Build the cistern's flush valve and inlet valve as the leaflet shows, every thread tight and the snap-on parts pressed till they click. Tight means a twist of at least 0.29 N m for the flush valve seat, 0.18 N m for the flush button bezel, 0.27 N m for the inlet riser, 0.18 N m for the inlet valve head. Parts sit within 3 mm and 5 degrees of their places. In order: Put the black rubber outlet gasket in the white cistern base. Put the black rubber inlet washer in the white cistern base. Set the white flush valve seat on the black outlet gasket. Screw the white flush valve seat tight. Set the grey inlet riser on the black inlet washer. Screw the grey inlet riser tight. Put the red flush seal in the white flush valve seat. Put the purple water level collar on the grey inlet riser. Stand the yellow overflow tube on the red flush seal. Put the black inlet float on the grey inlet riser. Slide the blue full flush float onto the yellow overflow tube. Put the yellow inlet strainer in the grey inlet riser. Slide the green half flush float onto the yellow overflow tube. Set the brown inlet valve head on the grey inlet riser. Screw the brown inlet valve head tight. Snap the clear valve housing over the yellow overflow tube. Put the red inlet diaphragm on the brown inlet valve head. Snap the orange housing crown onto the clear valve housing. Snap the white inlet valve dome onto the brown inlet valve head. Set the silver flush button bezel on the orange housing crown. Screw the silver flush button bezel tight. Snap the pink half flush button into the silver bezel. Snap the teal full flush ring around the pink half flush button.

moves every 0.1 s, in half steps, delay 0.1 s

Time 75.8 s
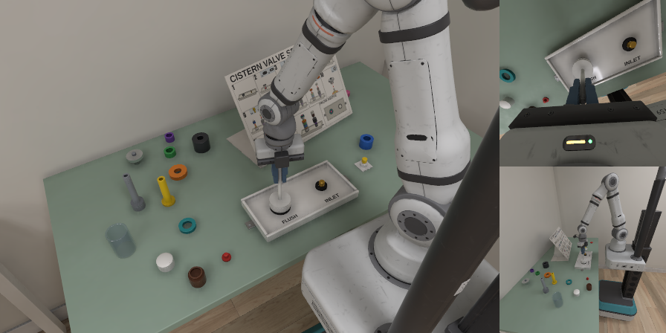C546 R512678406500600501600500509010e549543372

R503500497500520500500
hold
hold
R500500500500500500500
hold
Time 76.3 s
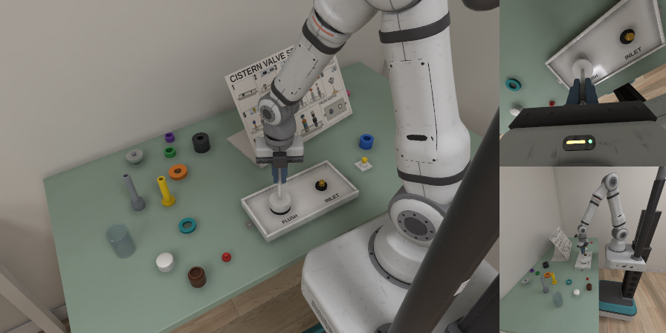C546 R512678406500600501600500498009e549543372

hold
hold
R500500500500500500515
R500500500500500500510
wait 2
R500500500500500500540
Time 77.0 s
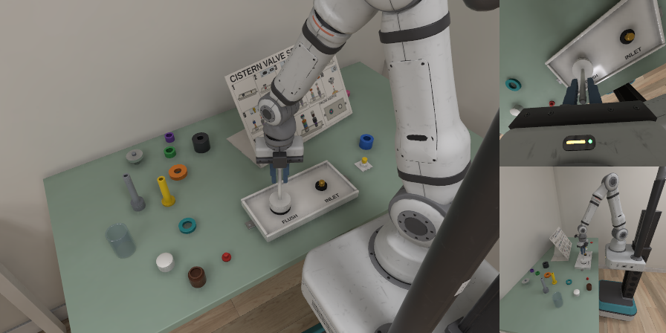C546 R512678406500600501600500498019e549543372

R503500499496500501540
R503502499489500501540
R503504499481502500540
R500506500473500500535
R500506500466500502500
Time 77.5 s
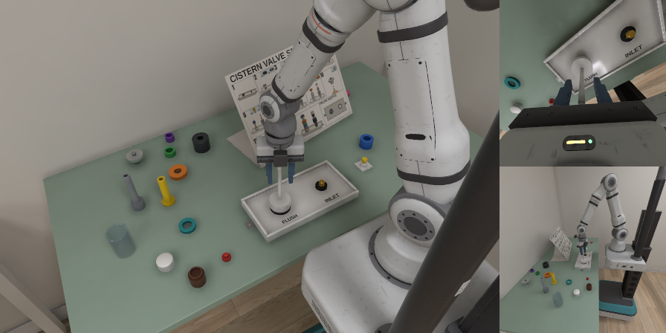C546 R512679405500600494600500498046e549543374

R500508500464500501500
R498510499468500502500
R498512499474500502500
R500528500483500501500
R501548498489500501500
